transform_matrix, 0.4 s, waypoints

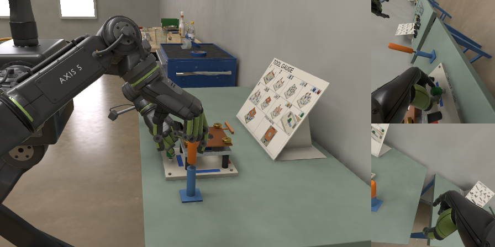R 394 -401 247, 1 0 -100, 97 -26 1, 41, tips 15 9 124, 15 85 126, 7 44 74, -10 40 66, -22 39 60. L 409 -34 53, 45 12 -88, -26 96 0, 10, tips 16 -29 124, 15 -64 125, 7 -45 62, -10 -42 56, -22 -42 51. Base. Camera 318 -952 517, 14 92 -37, 99 -14 2
right matrix: 0.257 0.966 0.010 0.394 0.966 -0.257 0.002 -0.401 0.005 0.009 -1.000 0.247; gripper: 0.041; thumb: 0.015 0.009 0.124; index: 0.015 0.085 0.126; middle: 0.007 0.044 0.074; ring: -0.010 0.040 0.066; little: -0.022 0.039 0.060
left matrix: -0.852 -0.265 0.452 0.409 -0.234 0.964 0.124 -0.034 -0.469 0.000 -0.883 0.053; gripper: 0.010; thumb: 0.016 -0.029 0.124; index: 0.015 -0.064 0.125; middle: 0.007 -0.045 0.062; ring: -0.010 -0.042 0.056; little: -0.022 -0.042 0.051
base: 0.000 0.000 0.000

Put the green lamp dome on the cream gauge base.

right matrix: 0.257 0.966 0.011 0.394 0.967 -0.257 0.001 -0.402 0.004 0.010 -1.000 0.247; gripper: 0.040; thumb: 0.014 0.009 0.124; little: -0.021 0.039 0.060
left matrix: -0.852 -0.265 0.452 0.408 -0.234 0.964 0.123 -0.036 -0.469 -0.001 -0.883 0.043; gripper: 0.000; thumb: 0.018 -0.047 0.119; index: 0.018 -0.047 0.120; ring: -0.011 -0.043 0.056
